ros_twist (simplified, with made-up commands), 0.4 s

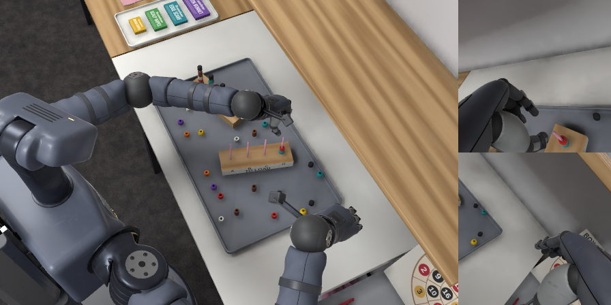R 439 -401 253, 0 0 -100, 100 0 0, 96, tips 15 -12 123, 21 106 124, 4 106 125, -13 107 122, -28 104 102. L 640 -90 139, 8 -18 -98, -97 -23 -4, 14, tips 15 -26 124, 15 -68 126, 7 -43 73, -10 -40 66, -21 -39 60. Camera -8 -575 1301, 35 38 -85, 73 -68 -1

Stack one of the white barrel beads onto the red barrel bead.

right_twist: {linear: {x: 0.000, y: 0.000, z: 0.000}, angular: {x: 0.00, y: 0.00, z: 0.00}}
right_gripper: {position: 0.096}
right_thumb: {thumb_x: 0.000, thumb_y: 0.000, thumb_z: 0.000}
right_index: {index_x: 0.000, index_y: 0.000, index_z: 0.000}
right_middle: {middle_x: 0.000, middle_y: 0.000, middle_z: 0.000}
right_ring: {ring_x: 0.000, ring_y: 0.000, ring_z: 0.000}
right_little: {little_x: 0.000, little_y: 0.000, little_z: 0.000}
left_twist: {linear: {x: 0.106, y: 0.173, z: -0.065}, angular: {x: -0.01, y: 0.05, z: 0.46}}
left_gripper: {position: 0.015}
left_thumb: {thumb_x: 0.000, thumb_y: 0.000, thumb_z: 0.000}
left_index: {index_x: 0.000, index_y: 0.000, index_z: 0.000}
left_middle: {middle_x: -0.002, middle_y: -0.001, middle_z: 0.001}
left_ring: {ring_x: 0.000, ring_y: 0.000, ring_z: 0.000}
left_little: {little_x: 0.000, little_y: 0.000, little_z: 0.000}
